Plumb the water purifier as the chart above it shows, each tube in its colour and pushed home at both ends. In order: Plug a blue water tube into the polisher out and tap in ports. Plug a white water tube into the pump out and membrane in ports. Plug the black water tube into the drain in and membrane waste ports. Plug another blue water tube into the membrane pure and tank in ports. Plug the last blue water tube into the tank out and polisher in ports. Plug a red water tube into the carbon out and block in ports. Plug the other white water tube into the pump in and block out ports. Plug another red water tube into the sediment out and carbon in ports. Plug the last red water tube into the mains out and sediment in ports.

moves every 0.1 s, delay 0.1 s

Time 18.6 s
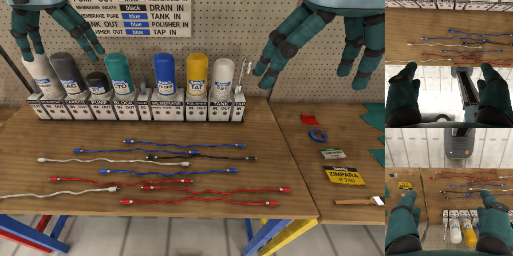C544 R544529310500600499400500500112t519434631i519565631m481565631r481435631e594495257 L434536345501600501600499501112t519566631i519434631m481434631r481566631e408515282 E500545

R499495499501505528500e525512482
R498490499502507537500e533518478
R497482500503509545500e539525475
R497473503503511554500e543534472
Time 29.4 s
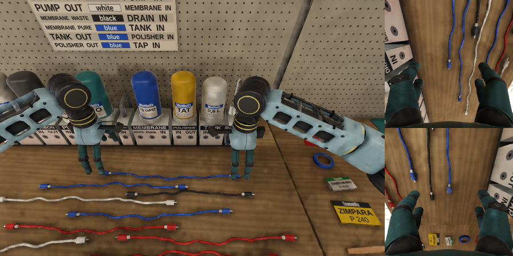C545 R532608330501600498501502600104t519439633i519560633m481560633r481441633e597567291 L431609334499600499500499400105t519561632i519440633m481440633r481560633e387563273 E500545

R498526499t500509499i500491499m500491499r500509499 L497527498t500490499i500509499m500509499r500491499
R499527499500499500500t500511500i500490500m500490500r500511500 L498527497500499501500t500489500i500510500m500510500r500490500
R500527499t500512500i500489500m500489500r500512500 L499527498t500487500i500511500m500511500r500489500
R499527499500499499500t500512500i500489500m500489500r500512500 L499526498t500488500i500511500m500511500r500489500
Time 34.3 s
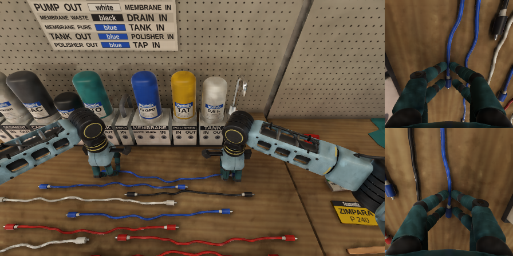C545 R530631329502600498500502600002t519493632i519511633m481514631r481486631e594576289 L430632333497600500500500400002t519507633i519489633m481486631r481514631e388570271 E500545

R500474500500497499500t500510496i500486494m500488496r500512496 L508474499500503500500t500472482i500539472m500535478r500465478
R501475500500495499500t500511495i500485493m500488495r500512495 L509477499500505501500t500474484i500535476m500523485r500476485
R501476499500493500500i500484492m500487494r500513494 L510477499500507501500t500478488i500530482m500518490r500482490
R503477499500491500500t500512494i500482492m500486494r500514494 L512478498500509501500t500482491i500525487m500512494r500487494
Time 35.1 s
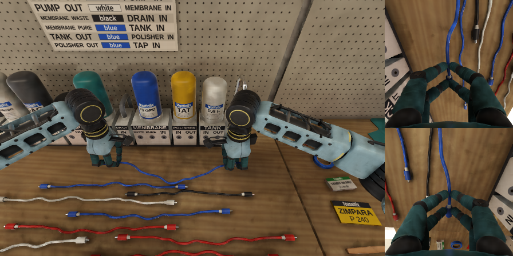C544 R531615330503600499486502599001t519493632i519510632m481511631r481489631e595570292 L436616333496600501487500401001t519507633i519490632m481494628r481506628e388565275 E500545

R508482501500482500500t500516491i500477487m500480490r500520490 L520481498500518501500t500489495i500514494m500503499r500497499
R508482503500481500500t500517491i500476487m500479489 L521482498500520501500t500488495i500516493m500504498r500495498
R509483503499479500500t500518491i500475486m500478488r500522489 L522483498500521500500t500488494i500517492m500506497r500494497
R509484503499478499500t500519490i500474485m500477487r500523488 L522485498500522500500t500487494i500518492m500507497r500493497
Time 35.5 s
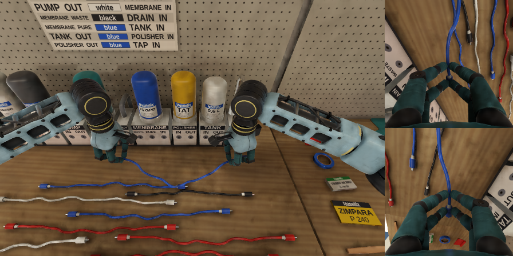C544 R534609330504600500467502595001t519493632i519510632m481511631r481489630e596567292 L442610333496600502468500405001t519507633i519490633m481494629r481507629e391564278 E500545

R508486503500480499500t500515492i500479489m500482491r500518491 L519487499500520500500t500486493i500519491m500508496r500492496
R506489502500483500500t500511495i500485493m500488495r500511495 L514490499500517500500t500485493i500521490m500509496r500491496
R504494501500489500500t500508497i500490496m500493498r500506498 L509493499500511500500t500488495i500517493m500505498r500495498
Rm500493497 Lt500490496i500513495m500501500r500498500
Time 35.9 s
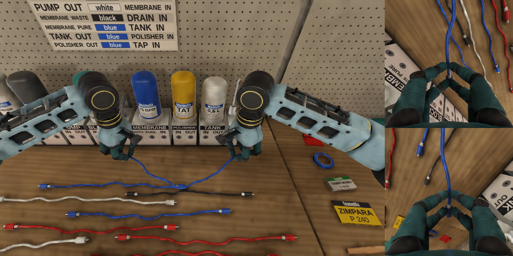C545 R536605331505600500447502585001t519493632i519510632m481511631r481489630e598564291 L448606333496600502447500415001t519507633i519490632m481495628r481506628e394563282 E500545

Rm500492497
R500499499 Lt500489495i500515494m500503499r500497499
Ri500488495m500491496r500509496 Lt500488495i500516493m500505498r500495498
Rt500509496i500486494m500490496r500510496 Lt500487494i500518492m500506497r500493497
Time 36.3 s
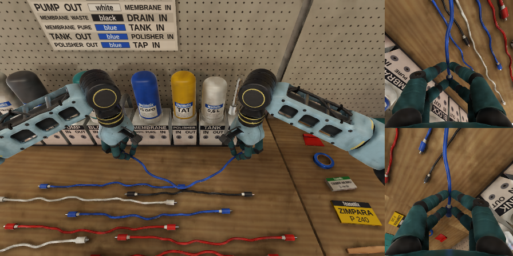C545 R537604332505600500443503582002t519493632i519511632m481511631r481489631e598564291 L449605333496600502443500418001t519507633i519490633m481494629r481507629e394563282 E500545

Ri500487494 Li500519491m500507496r500492496
Rt500508496i500489495m500492497r500508497 Lt500485493i500520491m500509496r500491496
Li500521489m500510495r500490495
Lt500486493i500520491m500508496r500492496
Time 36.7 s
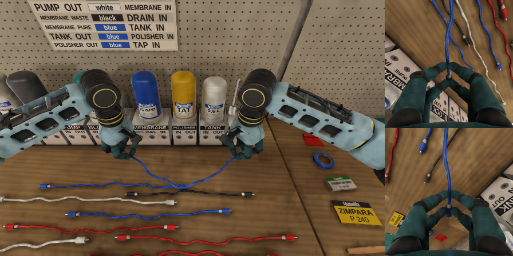C545 R537604332505600500443503582002t519493632i519511632m481511631r481489631e598564291 L449605333496600502443500418001t519507633i519490633m481494629r481506629e394563282 E500545

Lt500490495i500514494m500502499r500498499
R501500499t500508497 L500500500
R501503501500503500500 L496503501500497500500r500497499
R502507503500507501500 L492506503499493500500t500488495i500516493m500504498r500495498
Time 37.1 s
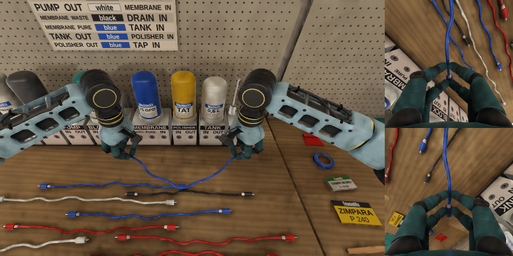C545 R537604332505600500443503582002t519493632i519511632m481511631r481489631e598564291 L449605333496600502443500418001t519507633i519490633m481494629r481507629e394563282 E500545

R501512505500512501500e499502500 L486511505499488499500i500517493m500506498r500494498
R501517506500515501500 L483515507499485499500t500487494i500518492m500507497r500493497
R501520506500516501500 L482518507499483498500t500486493i500519491m500508496r500492496
R501522505500516502500 L483520507499484499500t500485492i500521490m500509495r500491495
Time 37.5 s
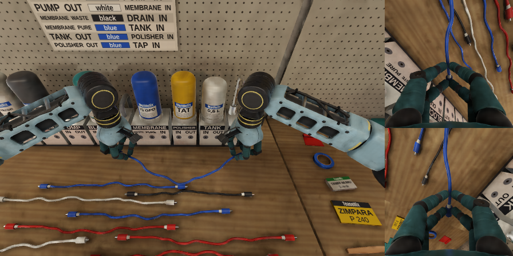C545 R537607333504600499452502588002t519493632i519511632m481511631r481489631e598565291 L445608335497600501452499412001t519507633i519490633m481494629r481506629e393564281 E500545

R502522505500513502500 L485522507500487498500t500484492i500522489m500510495r500490495
R503522505500511502500 L488523506500490499500t500485493i500521490m500509496r500491496
R502524504 L492524504500493499500t500489495i500514494m500503499r500497499
R502525502500504501500 L495524502500496499500m500502499r500498499
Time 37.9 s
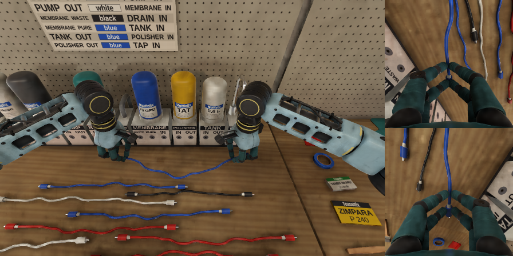C545 R537615335502600498466502594002t519493632i519511632m481511631r481489631e597568291 L440615337499600500466499406001t519507633i519490633m481495629r481506629e392566279 E500545

R502527500500502501500 L497524501500498499500r500497499
R503527499 L497524499500499499500t500488495i500516493m500504498r500495498
R503528499500500501500 L499525498500500499500t500487494i500517492m500506497r500494497
R502527499 L500525498500500499500i500518492m500507497r500493497
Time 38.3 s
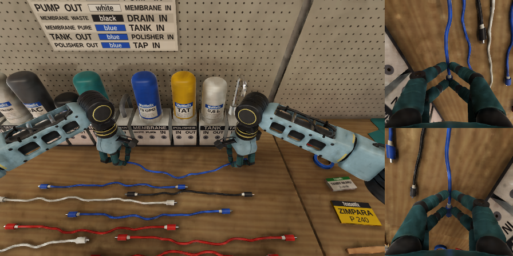C545 R538623336501600498469502595002t519493632i519511632m481511631r481489631e597571290 L439623338500600499470499405001t519507633i519490633m481494629r481507629e392569278 E500545

R500524499 L501522498t500486493i500520491m500508496r500492496
R500519499501500501500 L501517499
R500512499 L500511499t500489495i500515494m500504499r500496499
Li500514494m500502499r500498499
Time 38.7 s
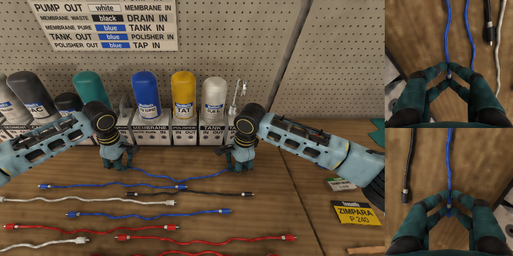C545 R538631336500600498469502595002t519493632i519511632m481511631r481489631e597574289 L439631338500600498470499405001t519507633i519490633m481494629r481506629e393571278 E500545

Lr500497499
Li500516494m500504498r500496498
Lt500488494i500517492m500506497r500494497
Lt500487494i500518492m500507497r500493497
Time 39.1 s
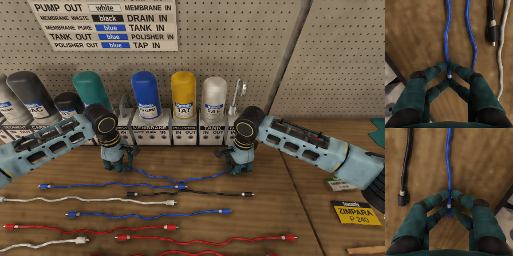C545 R538633336500600498469502595002t519493632i519511632m481511631r481489631e597575288 L439632338500600499470499405001t519507633i519489633m481494629r481507629e393572278 E500545

R500498499t500505497i500491496m500494497r500506497 L501500498t500489495i500515493m500505498r500495498
R500497499499500501500t500497499i500499498m500501499r500499499 L501500498501500499500t500500497i500504496m500496500r500504500
R500494499t500490499i500506499m500506500r500494500 L501498498t500508498i500496498m500491502r500509502
R500491499t500483500i500514500m500513501r500487501 L500494498t500517499i500486499m500482502r500518502
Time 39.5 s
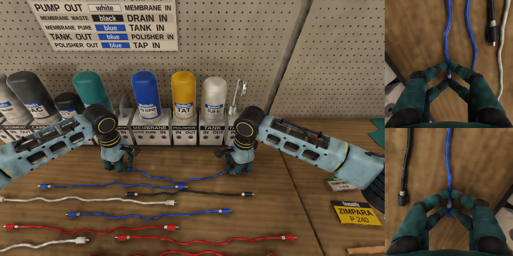C545 R538632336499600498469502595003t519492631i519511631m481512631r481488630e597575288 L439632338501600499470499405002t519508632i519490632m481493629r481508629e393572277 E500545

R500489499t500488500i500510500m500509501r500491501 L500491498t500511500i500491500m500490502r500510502
R500488499t500488500i500512500m500512500r500488500 L500489499t500514500i500486500m500486501r500514501
R501488500t500493500i500508500r500492500 L500489499t500507499m500492500r500508500
R501488500t500492500i500509500m500509500r500491500 L500488499t500510500i500490500m500489500r500511500e500493503
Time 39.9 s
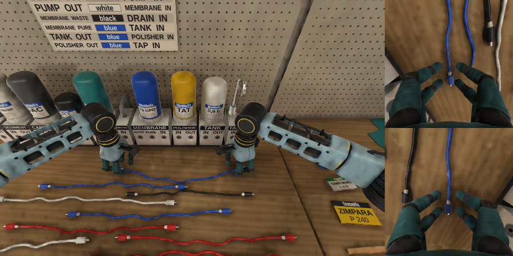C545 R538630336499600497469502595028t519477631i519522631m481522631r481478631e597574288 L439630337501600500470500405025t519521631i519479631m481480631r481520631e392571277 E500545

R501487499t500491500i500509500m500509500r500491500 L500488499t500508500i500492500m500491500r500509500
R501487499t500492500i500509500m500508500r500492500 L500488498t500509500i500491500m500490500r500509500
R501488498t500492500i500509500m500509500r500491500 L500490497t500508500i500491500m500491500r500509500
R500490499 L500491497t500506500m500493500
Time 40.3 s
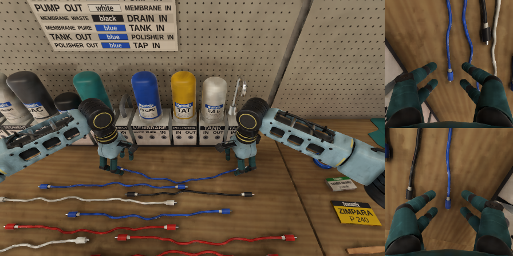C545 R538626336499600497469502595048t519467631i519532631m481532631r481468631e597573289 L439627337501600500470500405047t519532631i519469631m481469631r481531631e391569277 E500545

R500493499 L500493497
hold
R500498499
Li500499500
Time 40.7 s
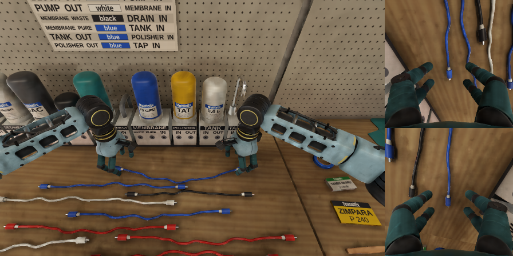C545 R538623336499600497469502595059t519462631i519538631m481538631r481462631e598572289 L439625337501600500470500405059t519538631i519463631m481462631r481537631e391568277 E500545

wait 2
Lt500502500i500498500m500498500r500502500
Lt500508502i500491502m500491502r500509502
Lt500518502i500481502m500482502r500519502
Lt500521500i500476500m500477500r500524500
Lt500520498i500479498m500479498r500521498
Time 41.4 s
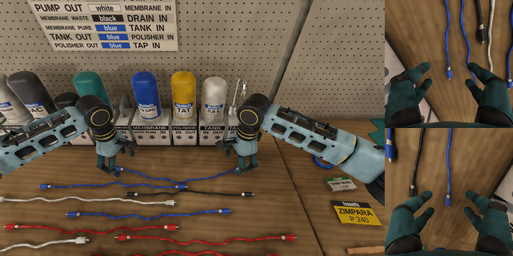C545 R538623336499600497469502595059t519462631i519538631m481538631r481462631e598572289 L439624337501600499470500405074t519546633i519455633m481455633r481545633e391568277 E500545

Lm500486498
hold
hold
hold
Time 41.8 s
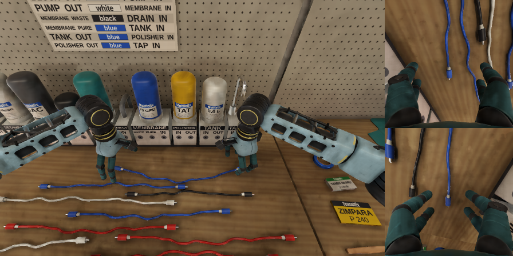C545 R538623336499600497469502595059t519462631i519538631m481538631r481462631e598572289 L439624337501600499470500405112t519565631i519435631m481434631r481565631e391568277 E500545

Rt500498500i500502500m500502500r500498500
Rt500491501i500509501m500508501r500492501
Rt500482502i500518502m500518502r500482502
Rt500479500i500524500m500523500r500477500
Rt500480499i500521499m500522499r500478499
Rr500486498
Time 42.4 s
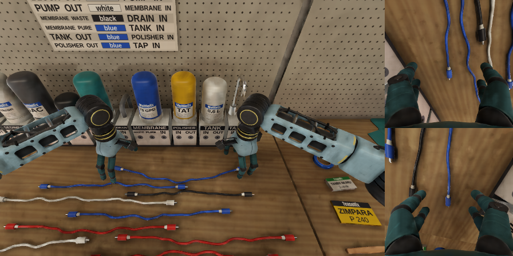C545 R538623336499600497469502595090t519446633i519552633m481552633r481448633e598572289 L439624337501600499470500405112t519566631i519434631m481434631r481566631e391568277 E500545

hold
hold
hold
R500502499t500512500i500488500m500488500r500512500 L500503499t500488500i500512500m500512500r500488500
R500505499i500488500 L501507500
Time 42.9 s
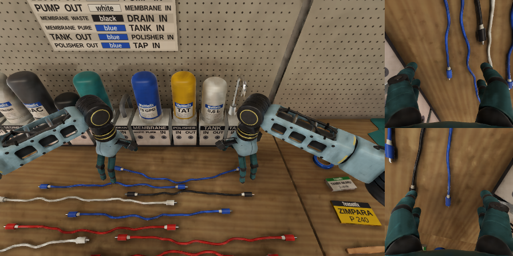C545 R538623336499600497469502595112t519434631i519566631m481566631r481434631e598572289 L439624337501600499470500405112t519566631i519434631m481434631r481566631e391568277 E500545

R500509499i500489500r500511500 L501510500t500488500i500512500m500511500r500488500
R500511499t500509499i500490499m500490499r500510499 L501511500t500489500i500511500m500510500r500489500
R501511499t500510499i500490499m500490499r500511499 L500511500t500488497i500511499m500511500r500488499
R501511499t500511496i500489496m500489498r500511496e499501501 L499511500t500489493i500512494m500511497r500488494
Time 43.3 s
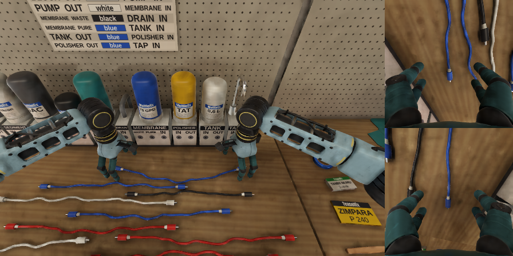C545 R538626336499600497469502595086t519449631i519551631m481552631r481449631e597573289 L439628337501600499470500405084t519550631i519449631m481448631r481551631e392570277 E500545

R501511499t500512488i500488488m500489490r500512488 L499511500t500486485i500512488m500511492r500488488
R500511499t500517482i500483483m500485485r500517482 L499511500t500485483i500517482m500513485r500484482
R500508499t500514484i500485484m500484483r500515484 L500508499t500487486i500514485m500515483r500486485
Rt500511489i500488488m500487487r500512488 Lt500491491i500511488m500513486r500489488
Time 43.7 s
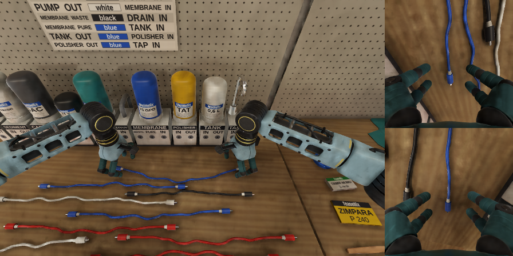C545 R538629336499600497469502595058t519464621i519538623m481539625r481462623e597573289 L438631337501600499470500405055t519534619i519463622m481460625r481537622e392571277 E500545

Rt500509494i500491492m500491490r500509492 Lt500491496i500509493m500510490r500491493
Rt500507497i500492495m500492494r500508496 Lt500497498i500508496m500509494r500492496
Rt500502499i500498498m500493497r500502498 Lt500497499i500502498m500507497r500498498
Rt500502500i500498499m500497499r500502499 Lt500498499i500502499m500502498r500498499
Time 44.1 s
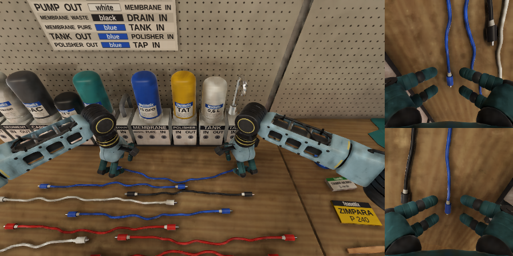C545 R538630336499600497469502595031t519477610i519524610m481526611r481476610e597573289 L438632337501600499470500405030t519523610i519476610m481474611r481524610e392571277 E500545

Rt500501499i500499499m500499499r500501499 Li500502499m500503499r500498499
R500501499500501500500t500504498i500495498m500497498r500505498 L500500499500499500500t500498499i500505498m500504498r500495498
R500503499500502500500t500502499i500497499r500503499 L501502499500497500500i500503499m500503499r500497499
R500506498500504500500t500504498i500494497m500493497r500506497 L501506499500495500500t500496498i500506497m500506497r500494497
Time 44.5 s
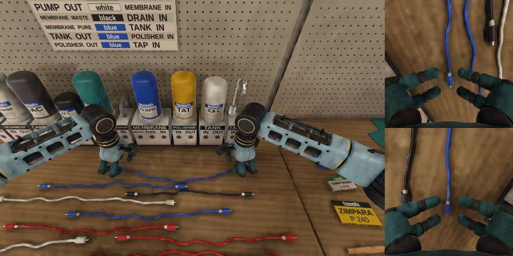C545 R538630336499600497470502595025t519480608i519521609m481521609r481479609e597573289 L438632337501600499470500405025t519521609i519479609m481479609r481520609e392571277 E500545

R501509498501505500500t500501500i500498500m500498500r500502500 L501509499500493500500t500499499i500502499m500502499r500498499
R501511498501505500500t500504498i500494497m500495498r500506497 L501511499500494500500t500496498i500506497m500506497r500494497
R501513498t500499502i500501502m500502502r500499502 L502512499500495500500t500501502i500498502m500498502r500502502
R501514498500502500500 L502513498t500501502i500498502m500498502r500502502
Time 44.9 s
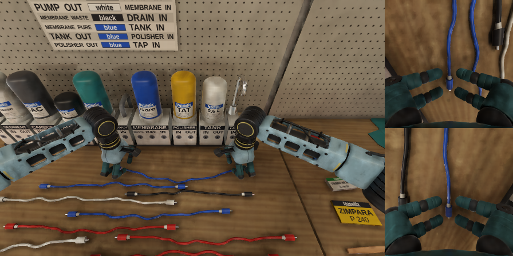C545 R538634336499600498475502597017t519483607i519516607m481516607r481484607e597575288 L439635337501600499477500403017t519518607i519484607m481484607r481516607e393572277 E500545

R501514499t500498502i500503502r500497502 L501514499
R501514499 L500513499
R500512499 L500511499
R500509498 L500507499
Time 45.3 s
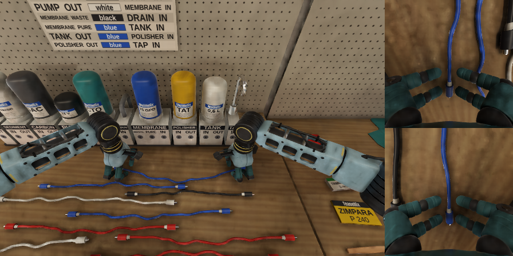C545 R538638336499600497476502597021t519481609i519519609m481519609r481481609e597576288 L439639337501600499478500402022t519519609i519481609m481481609r481519609e393574277 E500545

hold
hold
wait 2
R499501500 L501501498
R499502500 L501502498
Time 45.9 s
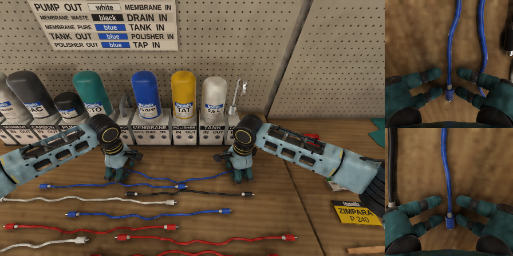C545 R538640336499600498476502597022t519481609i519519609m481519609r481481609e596577287 L439641337501600499478500402022t519519609i519481609m481481609r481519609e393574277 E500545

R499502500 L500502498
hold
Rt500499500 L500501499
hold
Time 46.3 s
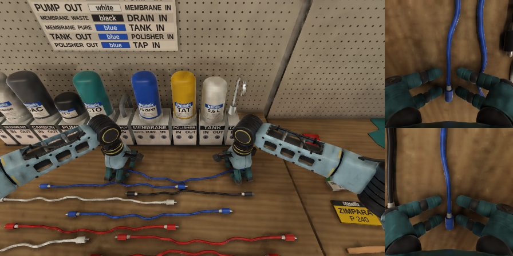C544 R538640336499600498476502597022t519481609i519519609m481519609r481481609e596577288 L439641337501600499478500402021t519519609i519481609m481481609r481519609e393575277 E500545

hold
Rt500505500i500495500m500495500r500505500 Lt500495500i500505500m500505500r500495500
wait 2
Rt500505501i500495501m500496501r500504501 Lt500495500i500505500m500505500r500495500
Rt500504501i500496501m500496501r500502501 Lt500495500i500505500m500505500r500496500
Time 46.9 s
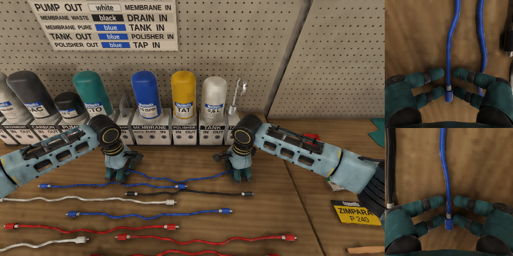C544 R538640336499600498476502597012t519486609i519514608m481515608r481485608e596578288 L439641337501600499478500402012t519514609i519486609m481485609r481515609e393575277 E500545

Rt500505501i500495501m500501501r500499501 Lm500499500r500501500
Rt500505500i500495500r500499500 Lt500495500i500505500r500501500
Rt500505500i500495500 Lt500495500i500505500
Rt500505500i500495500m500501500
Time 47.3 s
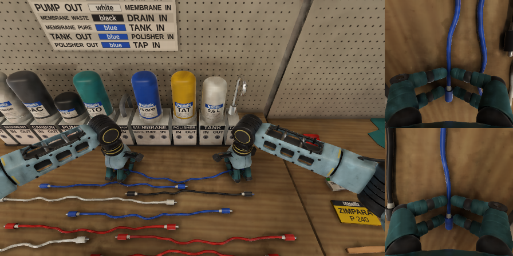C544 R538640337499600498475502597003t519491609i519510609m481514609r481485609e596577288 L439641337501600499478500402002t519509609i519490609m481485609r481514609e394575277 E500545

Rt500501499i500498499m500498499r500501499 Lt500500499i500501500m500501500r500499500
R501499499t500503498i500495497m500495498r500505498 L500498500t500498498i500504497m500504498r500496498
R501496500t500503497i500494496m500494497r500506497 L500494500t500497498i500505497m500505498r500495498
R501491499r500505498 L500490499i500505497
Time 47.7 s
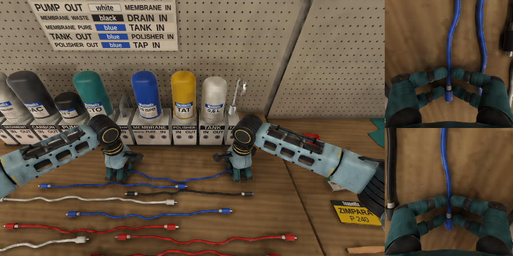C544 R538640336499600498475502597002t519492610i519510610m481513609r481486609e596577288 L439641337502600499478500402002t519509609i519491609m481486608r481514609e394575277 E500545

R501488498 L500487498t500497498
R501486498 L500486498m500504498
R500486498 L500486499
R499487499 L500487499t500497498
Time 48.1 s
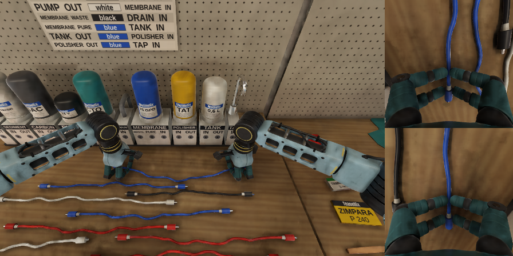C544 R538636336499600498475502597001t519492610i519509610m481513609r481487609e597576288 L439637337501600499478500402001t519508609i519491609m481487608r481513609e393574277 E500545

R499488500 L500488499
R499491500 L500491499
hold
hold
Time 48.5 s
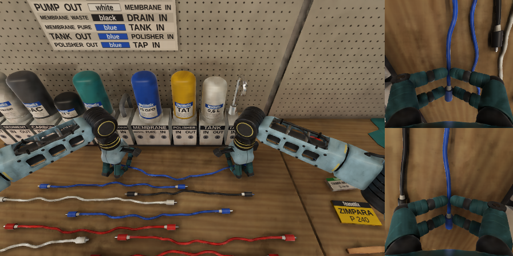C545 R538633336499600498476502597001t519492610i519509610m481513609r481487609e597575288 L439634337501600499478500402001t519508609i519491609m481487608r481513609e392572277 E500545

L500499499
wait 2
R500496499500498500500 L503495499500503500500
R500491498500495499500 L507491498500506500500e503495506
R501483498500491499500 L513484499500510501500
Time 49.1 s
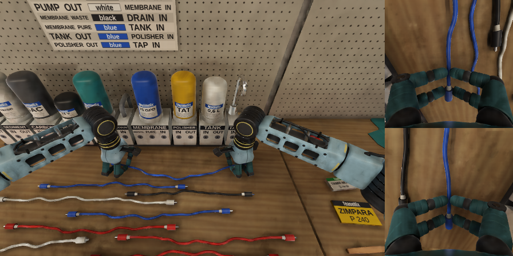C545 R537633336499600498475502597001t519492610i519509610m481513609r481487609e597575288 L439633337501600499478500403001t519508609i519491609m481487608r481513609e392572277 E500545

R501478498500487499500 L518479499500513501500
R501476499500485499500 L521476499500516501500
R502476500501484499500 L523476499500517501500
R502478500501484499500 L522478499500517501500
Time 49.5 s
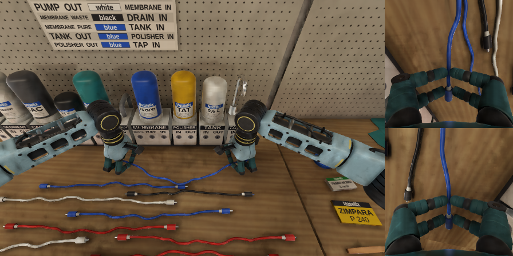C545 R538627336500600498464502593001t519492610i519509610m481513609r481487609e597573289 L444628337501600499465500406001t519508609i519491609m481487608r481513609e394570279 E500545

R502481499500484500500e502488503 L521481500500517501500
R502485499500484500500 L521485500500517500500
R502489500500484500500 L521489500500517500500
R502493500500483499500 L521492500500517500500
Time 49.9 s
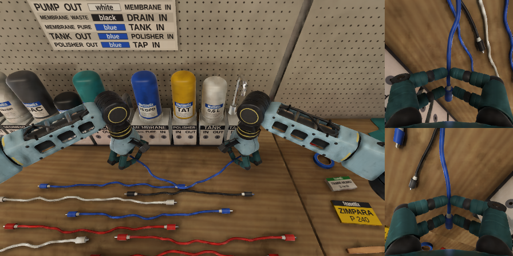C545 R539620336501600499446502584001t519492610i519509610m481513609r481487609e598568290 L451621337499600499446499416001t519508609i519491609m481487608r481513609e398568284 E500545

R501496501500483499500 L522493500500517500500
R501498501500483499500 L522494500500517500500
R501498501500483500500 L522494500501517500500
R501499501500483500500 L522495500501517500500
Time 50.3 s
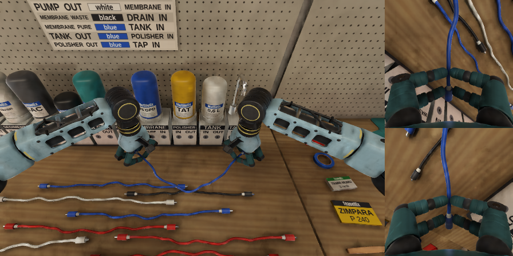C545 R539619337502600499433502574001t519492610i519509610m481513609r481487609e598568290 L457619338499600499433499426001t519508609i519491609m481487608r481513609e401568287 E500545

R500499502500483500500 L523496500501517500500
R500500503501483500500 L524496501500518500500
R499500503501483500500 L524497501500518500500
R500500504501483500500 L524497502500518500500
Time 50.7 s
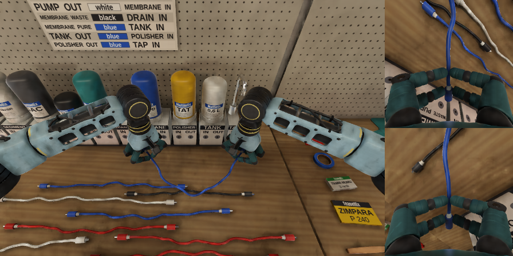C545 R540619338502600499420502560001t519492610i519509610m481513609r481487609e598567290 L464618338499600500420499440001t519508609i519491609m481487608r481513609e406568290 E500545

R500500504500483500500 L523498502501517500500
R499499505500483500500 L523498502501517500500
R499499506500482500500 L522499502501517500500
R499499507500482500500 L522499503500517500500e519495509
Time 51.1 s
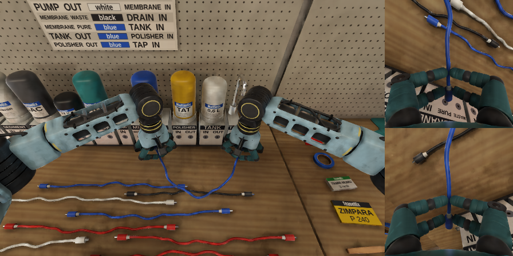C545 R540619339502600500410502544001t519492610i519509610m481513609r481487609e597567290 L472617339499600500410499457001t519508609i519491609m481487608r481513609e411568293 E500545

R499500508501483500500 L522499503500517499500
R499504510501483500500 L521502505500517499500
R500509513501483500500 L520506506501517500500
R499515516500483499500 L519512509501517500500
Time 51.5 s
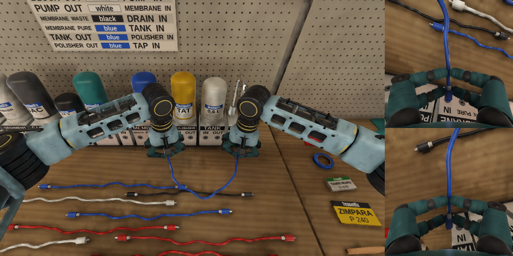C545 R540620342502600501403502525001t519492610i519509610m481513609r481487609e596567291 L479618341499600500403499475001t519508609i519491609m481487608r481513609e417567296 E500545

R499520519500483499500 L519516511501517500500
R499519517500486500500 L517516510500514500500
R500516513501489500500 L514513508500511500500
R500509507501493500500 L509507504501507499500
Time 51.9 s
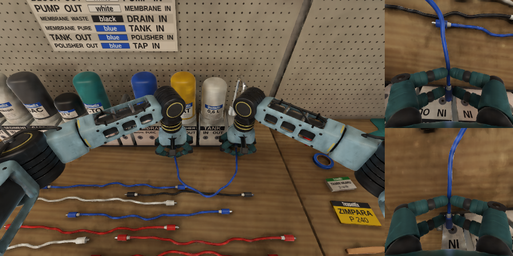C545 R540625348503600501400503507001t519492610i519509610m481513609r481487609e592568293 L485623345499600501400499493001t519508609i519491609m481487608r481513609e424569298 E500545

L504503501501504499500
hold
hold
hold
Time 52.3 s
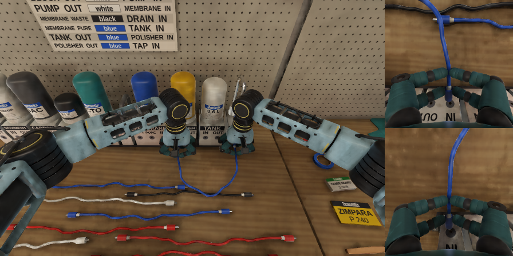C545 R540628350502600501400502501001t519492610i519509610m481513608r481487609e591569294 L487625346499600501400499499001t519508609i519491609m481487608r481513609e426569298 E500545

hold
L500499499
L500499499
R499499500
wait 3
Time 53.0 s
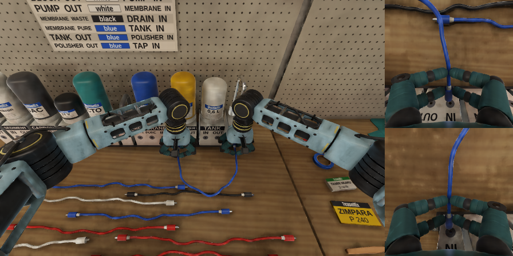C545 R540628351502600501400502501001t519492610i519509610m481513608r481487609e590569294 L488625346500600501400500499001t519508609i519491609m481487608r481513609e426569298 E500545

hold
R499499499
R498500500
R498500502
R498499503
R498499503
